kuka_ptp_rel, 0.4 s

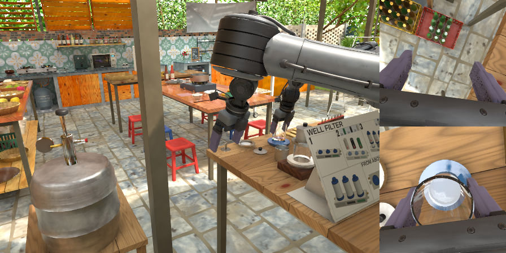R joints 98 61 -122 81 -54 -6 -42, 562 -516 880, 27 -14 -95, -47 -88 0, 74. L joints 107 33 -104 109 -71 -5 -29, 526 118 1028, 33 -8 -94, -25 -97 0, 94. Torso joints 413. Base. Camera 127 821 1354, 58 -75 -32, -80 -60 -3

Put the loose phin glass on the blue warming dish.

R: PTP_REL {A1 -1.82, A2 -0.51, A3 -0.13, A4 -1.25, A5 1.80, A6 0.05, A7 -0.39}
R: GRIP(64.6)
